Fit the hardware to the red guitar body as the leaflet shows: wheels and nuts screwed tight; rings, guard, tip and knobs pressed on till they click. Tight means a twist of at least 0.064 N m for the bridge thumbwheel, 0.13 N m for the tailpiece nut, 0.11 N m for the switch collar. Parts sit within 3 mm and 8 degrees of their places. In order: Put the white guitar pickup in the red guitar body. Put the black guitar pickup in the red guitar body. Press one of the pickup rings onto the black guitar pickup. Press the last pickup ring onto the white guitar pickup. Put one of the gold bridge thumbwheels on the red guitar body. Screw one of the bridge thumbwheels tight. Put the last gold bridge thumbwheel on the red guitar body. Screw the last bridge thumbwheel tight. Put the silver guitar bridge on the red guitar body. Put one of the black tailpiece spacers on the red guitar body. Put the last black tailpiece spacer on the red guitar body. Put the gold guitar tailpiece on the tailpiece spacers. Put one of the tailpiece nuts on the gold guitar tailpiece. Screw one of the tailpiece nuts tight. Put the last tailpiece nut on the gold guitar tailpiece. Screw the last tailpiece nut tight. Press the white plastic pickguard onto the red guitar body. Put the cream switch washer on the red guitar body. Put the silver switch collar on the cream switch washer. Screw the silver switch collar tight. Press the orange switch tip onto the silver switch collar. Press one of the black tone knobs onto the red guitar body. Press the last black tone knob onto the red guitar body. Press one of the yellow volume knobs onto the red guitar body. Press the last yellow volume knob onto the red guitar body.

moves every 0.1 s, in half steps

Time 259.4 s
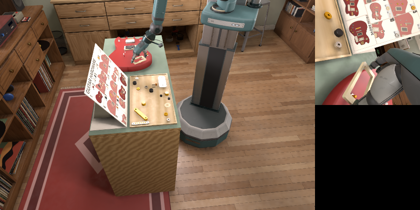C547 R467700545484595526415500448060t515495624i515597626m506544568e524565554

R469490610500524500500
R469490610501522501500
R469490610501522501500
R470490612500522500500
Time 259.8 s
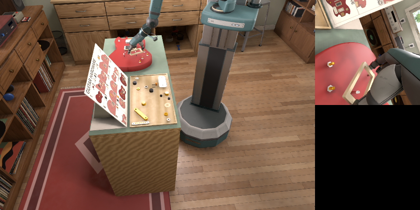C547 R461698567489595528407500463060t515495624i515597626m506544568e523564566

R470490609500522500500
R470490609500522500500
R469490610500520500500
R470490612500520500500
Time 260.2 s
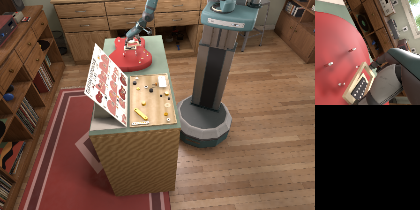C547 R455696589493595529403500478060t515495624i515597626m506544568e523565577

R472494610500518500500
R472500607501518501500
R473514600501516501500
R477530587500514500500
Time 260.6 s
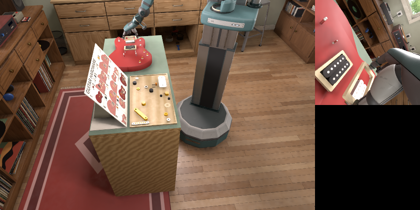C547 R449696610497595530400500491060t515495624i515597626m506544568e523570588

R485538557500508500500
R494536530501504501500
R499522510
hold
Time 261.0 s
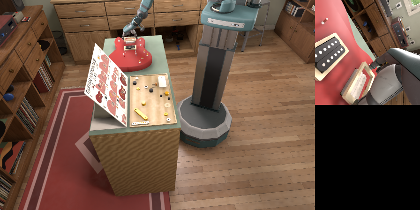C547 R447703618499595530400500495060t515495624i515597626m506544568e521578592

hold
hold
R500506500499500499500
R500512500500500497500
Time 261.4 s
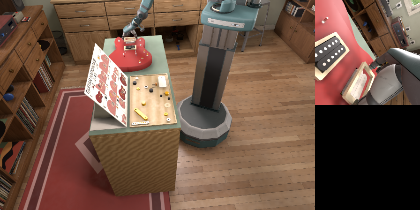C547 R447704618499595530400501495060t515495624i515597626m506544568e521578592

R501516501500500497500
R501514501
R500510500
hold
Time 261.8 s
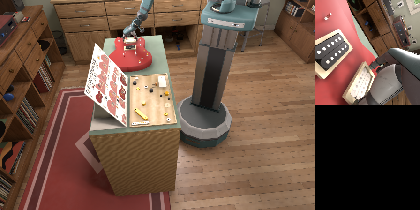C547 R447707618500595530400502495060t515495624i515597626m506544568e520581592

hold
hold
R501504499
R501508499
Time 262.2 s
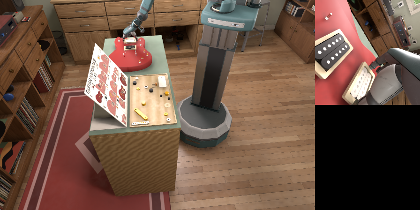C547 R447707618500595530400501495060t515495624i515597626m506544568e520581592

R500508500
hold
R500500500
hold
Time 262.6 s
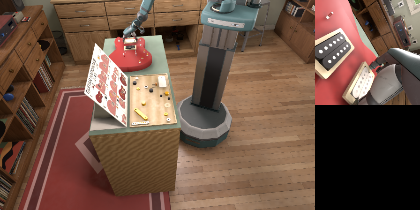C547 R447708618500595530400501495060t515495624i515597626m506544568e520582593

Rt501504501i500496501
Rt500501500i500499500
Rt500499500i500501500
Rt500497500i500503500
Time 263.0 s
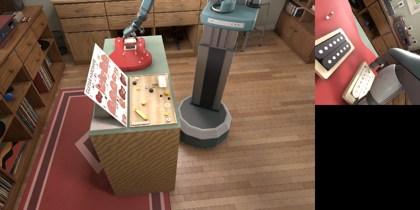C547 R447708618500595530400501495062t515494624i515599626m506544568e520582592

Rt500495499i500505499
Rt500494498i500506498m500500503
Rt500496499m500500505
Rm500500505
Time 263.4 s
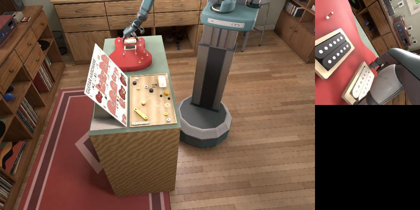C547 R447708618500595530400501495070t515488623i515603625m506544571e520582592

hold
Rm500500502
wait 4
R500498500
R500494500501500501500
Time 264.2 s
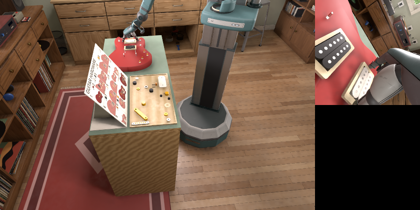C547 R447708618500595530400501495070t515488623i515603625m506544574e520582592

R500488500
R500484500500500503500
R500484500
hold
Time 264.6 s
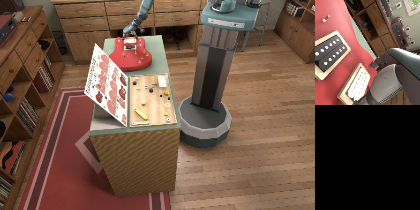C547 R447705618498595530400500495070t515488623i515603625m506544574e521579592

hold
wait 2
Rt500511502i500488501
hold
Rt500514501i500489500
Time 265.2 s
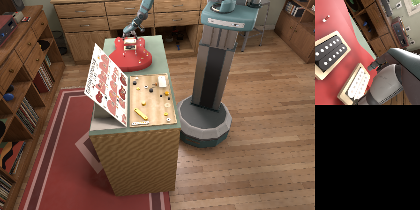C547 R447705618498595530400500495057t515496625i515593626m506544574e521579592

Rt500504500i500501500
Rt500500499i500499499
Rt500502500i500498500
Rt500503500
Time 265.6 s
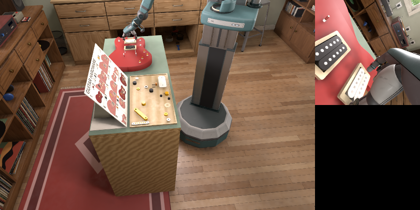C547 R447705618498595530400500495050t515502625i515590625m506544574e521579592

Ri500497500
Rt500508500i500491500m500500498
Rt500501500i500498500m499500500
Ri500503500m500500501
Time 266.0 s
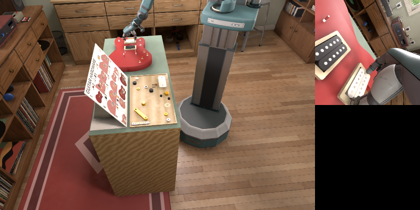C547 R447705618498595530400500495043t515507625i515585626m506544573e521579592

hold
hold
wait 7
R500502500
R500508500
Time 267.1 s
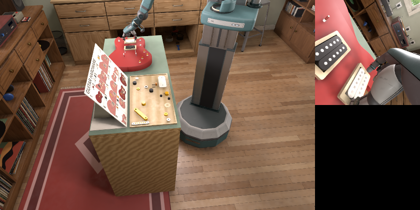C547 R447705618498595530400500495047t515505625i515589625m506544574e521579592

R500512500
R500512500
R500508500t500499500i500499500
Rt500504500i500495500m500500499
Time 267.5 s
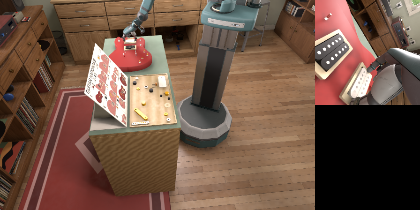C547 R447707618498595530400500495047t515504625i515589625m506544574e520581592

Rt501508500i501490500m500500497
Rt501510500i501489500
Rt501507500i501492500m500500497
Rt500505500i500494500m500500497
Rt500503500i500496500m500500497
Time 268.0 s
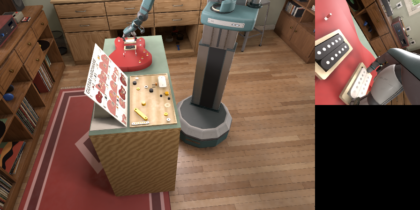C547 R446707618498595530400500495046t515505625i515588625m506544570e520581592

R501500501t500502500i500497500m500500497
R501490501t500501500i500498500m500500499
R501486501i500498500m500500501
Rt500499500i500499500m500500502
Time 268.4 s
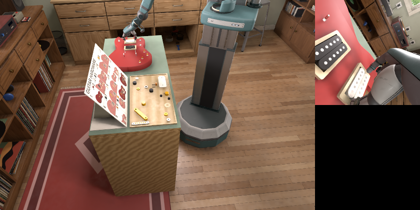C547 R447705618498595530400500495045t515506624i515586625m506544569e521579592

Ri500503500m500500506
hold
hold
R500490500
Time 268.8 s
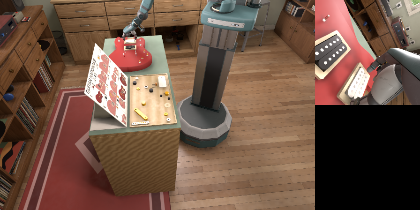C547 R447705618499595530400500495047t515505624i515589625m506544574e521579592

R500484500
R500488500
R500496500
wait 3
Rt500498500i500502500
Rt500493500i500507500
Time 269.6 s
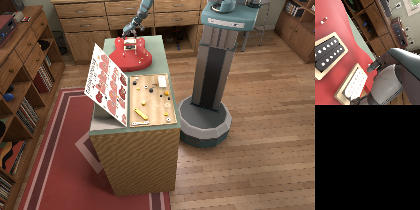C547 R447703618498595530400500495047t515505625i515590625m506544574e521577592

Rt500488500i500512500
Rt501488499i501511499
Rt501490498i501507499
Ri500504499
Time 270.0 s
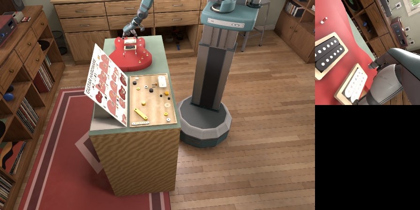C547 R447703618498595530400500495066t515491624i515601625m506544574e521577592

hold
Ri500503499
hold
hold
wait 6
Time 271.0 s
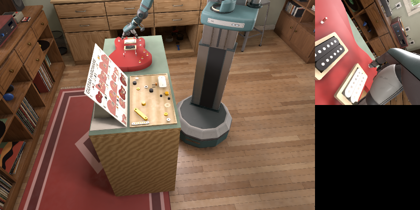C547 R447703618498595530400500495072t516488623i515606624m506544574e521577592

R502482486500498500500t500514502i500493502
R504466469500496500500t500517500i500489502
R510466439500492500500t500516496i500488501
R516478412499488499500t500511490i500488495
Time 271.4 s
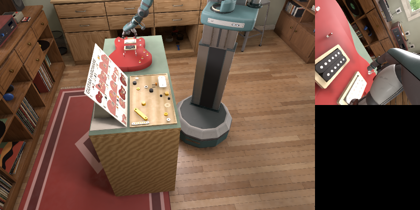C547 R448697610497595530400500490047t516506622i515593626m506544574e522572589

R517492396499484499500t500511484i500490491
R517500390497484500500t500511487i500488483
R518506389496484499500t501513491i501489486
R517508388496482499500i501490492
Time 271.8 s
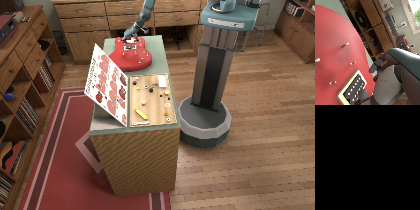C547 R452697588494596528402500479025t517520607i516576608m506544574e522568578

R517510388499482499500i501492498
R517508388499482499500t500501500
R518508389499482499500
R518508386497482500500
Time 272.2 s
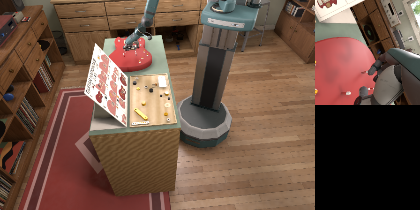C547 R455699565491596525406500466019t517523606i517570608m506544574e522567567

R518508386497480500500t500501500
R517508388497480497500t500500499i501497499m500500499
R518508389497480497500t500501500i500499500m499500500
R520508387496480499500t500502499i500497499m500500499
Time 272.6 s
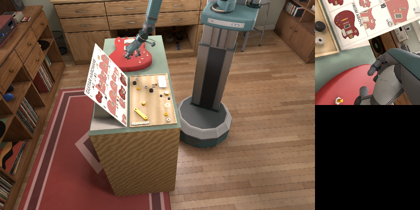C547 R458701546489597523411500455018t517524606i517568607m506544574e522568555

R518508386497480500500t500501500i499501500m500500501
R518508386497480500500i500501500
R518508386497482497500t500499501
R520508387497482497500
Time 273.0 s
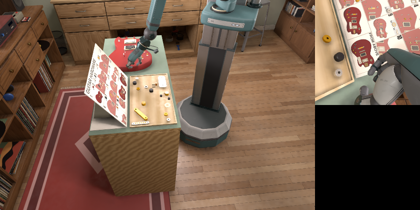C547 R462703520487597519419501441017t517525606i517569607m506544575e524570543

R520512387497482497500
R520520390497482500500
R517532399497484500500
R516544414499486499500
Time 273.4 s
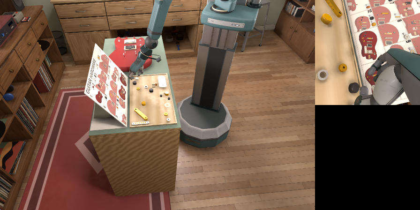C547 R465707502485598517426500433017t517524607i517569607m506544575e526575532

R511546444499492499500
R506540470
R502522489499498501500
R501508496
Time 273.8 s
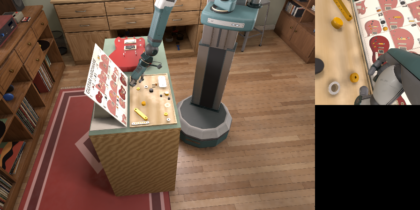C547 R466714494485598515429500430017t517524607i517569607m506544575e525583527

hold
R501500499
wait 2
R504514490500498500500
R505530480
